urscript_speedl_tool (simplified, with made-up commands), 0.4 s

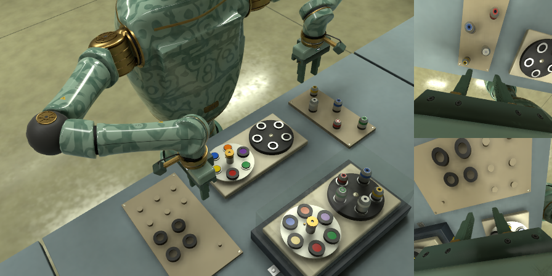R -89 819 566, 0 100 0, -57 0 82, 42. L 248 779 944, 0 100 0, -81 0 -59, 47. Camera 1764, -6 74 67, 100 8 0

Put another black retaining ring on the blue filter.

right: speedl(in_tool([0.068, -0.013, 0.004, 0.00, -0.01, 0.61]), a=5)
right: rq_move(151)
left: speedl(in_tool([0.000, 0.000, 0.000, 0.00, 0.00, 0.00]), a=5)
left: rq_move(145)
